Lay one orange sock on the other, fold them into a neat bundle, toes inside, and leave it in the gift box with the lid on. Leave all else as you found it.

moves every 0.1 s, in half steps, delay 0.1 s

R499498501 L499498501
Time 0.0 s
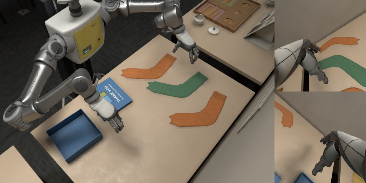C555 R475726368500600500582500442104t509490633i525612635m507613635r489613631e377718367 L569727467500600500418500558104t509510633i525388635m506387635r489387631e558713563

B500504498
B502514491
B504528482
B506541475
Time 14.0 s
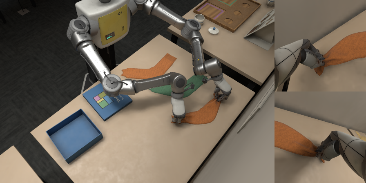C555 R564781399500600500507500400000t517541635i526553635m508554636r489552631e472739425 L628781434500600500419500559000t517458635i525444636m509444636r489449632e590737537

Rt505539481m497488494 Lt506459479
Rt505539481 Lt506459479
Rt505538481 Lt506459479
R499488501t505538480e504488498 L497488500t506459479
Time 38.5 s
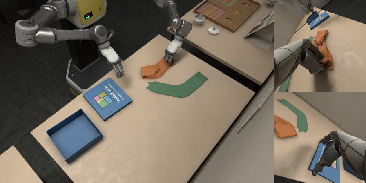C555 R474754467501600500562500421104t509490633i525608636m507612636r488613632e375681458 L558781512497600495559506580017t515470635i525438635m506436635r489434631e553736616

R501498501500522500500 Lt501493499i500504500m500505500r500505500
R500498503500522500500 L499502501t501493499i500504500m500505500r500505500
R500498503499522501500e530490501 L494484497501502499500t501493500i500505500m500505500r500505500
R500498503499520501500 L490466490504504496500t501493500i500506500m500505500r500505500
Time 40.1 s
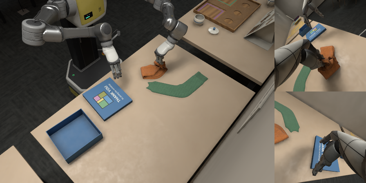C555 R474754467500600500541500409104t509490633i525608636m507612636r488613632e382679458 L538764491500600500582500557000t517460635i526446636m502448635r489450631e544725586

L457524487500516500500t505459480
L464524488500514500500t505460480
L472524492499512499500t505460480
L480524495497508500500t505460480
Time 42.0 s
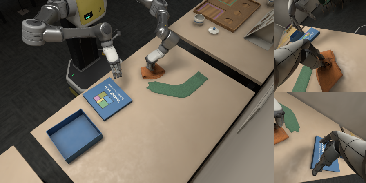C555 R474754467500600500541500409104t509490633i525608636m507612636r488613632e382679458 L528773487500600500590500544000t517460635i526446636m502448635r489451631e540729581

L502494504496500507500t498505498i500484502m504481501r499474502
L502494504495500509500t496522500i499475500m502472501r499472500
L503494503495500509500t496526500i499477499m501477499r500481499
L503496503496500510500t497518500i498485498r501490499
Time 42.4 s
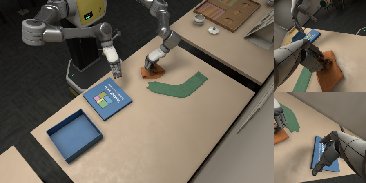C555 R474754467500600500541500409104t509490633i525608636m507612636r488613632e382679458 L528772487495600497590506544030t515471634i526426637m506424636r488423632e540730581

L502496504496500510500t499505500i499495499m500496499
L502496504496500510500
L502496504495500509500t500499500
L500496503495500509500e500498500
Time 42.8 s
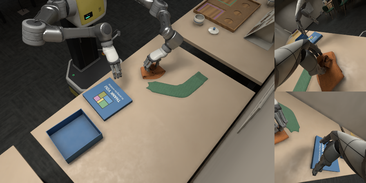C555 R474754467500600500541500409104t509490633i525608636m507612636r488613632e382679458 L528771487487599494589514543048t513482634i525417635m506417635r489417632e540731582

L503494503497500509500
L503494503497500509500
L500496503495500509500
L502496504495500509500
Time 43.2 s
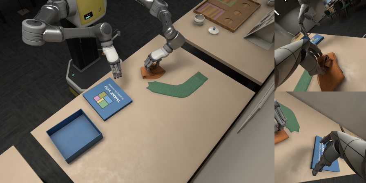C555 R474754467500600500541500409104t509490633i525608636m507612636r488613632e382679458 L529771487481598491588521543048t513481634i525417635m506417635r489417632e541731583

L504496504495500511500
L506502506493500516500
L503508506492500517500
L487506499
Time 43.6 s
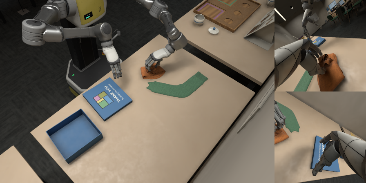C555 R474754467500600500541500409104t509490633i525608636m507612636r488613632e382679458 L529771487472595486585531542048t513481634i525417635m506417635r489417632e541734583

L470502491
L460500487
L457498487
L457498487
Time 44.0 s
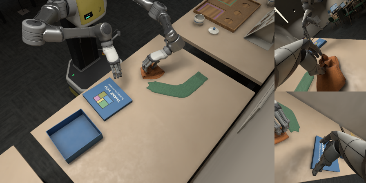C555 R474754467500600500541500409104t509490633i525608636m507612636r488613632e382679458 L523772484469594485585534541048t513481634i525417635m506417635r489417632e539737583

L457498487
L454498487
L453498485
L454496484
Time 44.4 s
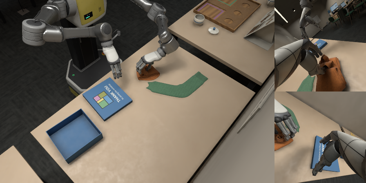C555 R474754467500600500541500409104t509490633i525608636m507612636r488613632e382679458 L514772481469594486585534541048t513481634i525417635m506417635r489417632e538739581

L456494485e488496483
L457486487500500497500
L463472489503498491500
L482446496508496483500
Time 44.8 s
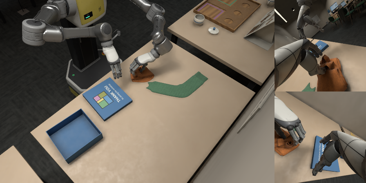C555 R474754467500600500541500409104t509490633i525608636m507612636r488613632e383679458 L504770477471595486585532541048t513481634i525417635m506417635r489417632e536738578

L510434510511494480500
L550450529510484484500
L582476542507476490500
L597488549506472494500e542484560
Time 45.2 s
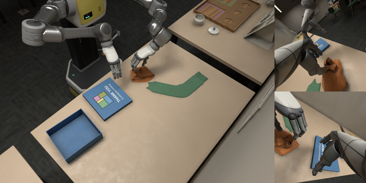C555 R474754467500600500541500409104t509490633i525608636m507612636r488613632e383679458 L513759481485598491583517553048t513481634i525417635m506417635r489417632e541728582

R511498505 L599490547506472497500
R541502518 L594488546507472496500
R573508528 L594490546506474494500
R586512535e603506511 L597492549506474494500
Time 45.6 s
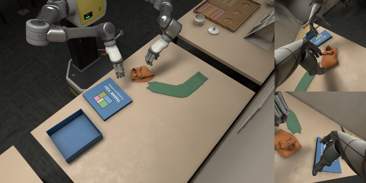C555 R480755469500600500541500409104t509490633i525608636m507612636r488613632e387679458 L531757490489599493572513568048t513481634i525417635m506417635r489417632e547726592

R587510534e601506516 L597492549506472494500
R584508534e595510519 L593488548506472494500
R584508534e592516522 L591488546506474494500
R584508534e590516528 L593490545506474494500
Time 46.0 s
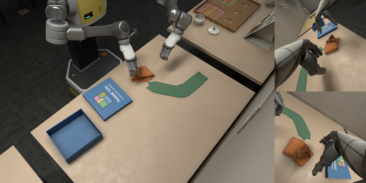C555 R499757476499600500541500409104t509490633i525608636m507612636r488613632e408681461 L553756500494600495557507582048t513481634i525417635m506417635r489417632e552723604

R583510532e587518531 L596490545507472493500
R584508531e586520535 L594490546507472493500
R584508531e583522538 L582490542506476494500
R583510532e577522541 L544494523503486497500
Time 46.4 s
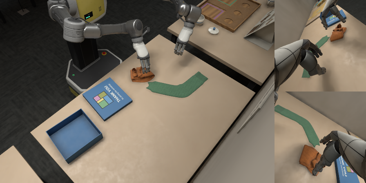C555 R518760483499600500541501409104t509490633i525608636m507612636r488613632e427683468 L574754510499600499539501592048t513481634i525417635m506417635r489417632e555719612

R573508528
R538502515
R509498503
hold
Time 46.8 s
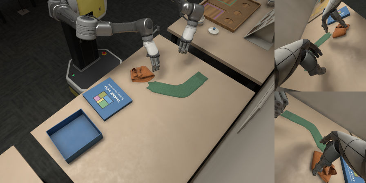C555 R530761488499600500541500409104t509490633i525608636m507612636r488613632e440687476 L578754512499600500536501593048t513481634i525417635m506417635r489417632e555718614

hold
hold
hold
R496500499 L496498499
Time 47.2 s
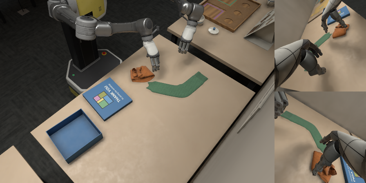C555 R530761487500600500541500409104t509490633i525608636m507612636r488613632e440687475 L578754512499600500536500593048t513481634i525417635m506417635r489417632e555718614

hold
R496498499 L496498499
hold
hold
R487496496503486503500
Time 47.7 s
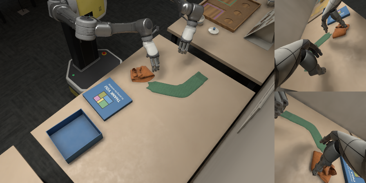C555 R530762487500600500541500409104t509490633i525608636m507612636r488613632e439687475 L577754511500600500536500593048t513481634i525417635m506417635r489417632e555718613

R477494495506470506500
R473492493507462507500
R474492492507462507500
R474494492507464507500
